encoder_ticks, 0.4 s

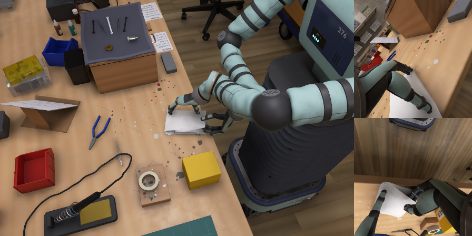R joints 48 15 -71 103 42 -121 -13, 440 -20 785, 84 -47 -28, -3 48 -88, 15, tips 12 26 105, 18 54 105, 3 53 106. L joints 92 12 -107 81 56 -61 116, 488 -103 762, 1 -1 -100, -94 34 -2, 81, tips 13 10 103, 18 -90 104, 3 -90 105. Torso joints 226. Camera 669 472 1602, -14 -55 -83, -96 27 -1
2594,2222,1244,3217,2522,669,1903,15,12,26,105,18,54,105,3,53,106,3098,2182,830,2969,2682,1359,3366,81,13,10,103,18,-90,104,3,-90,105,226

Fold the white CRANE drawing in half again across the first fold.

2520,2292,1214,3362,2443,664,1975,15,13,25,104,18,54,105,3,53,105,3096,2179,828,2959,2689,1365,3356,80,12,10,103,18,-89,104,4,-89,105,225
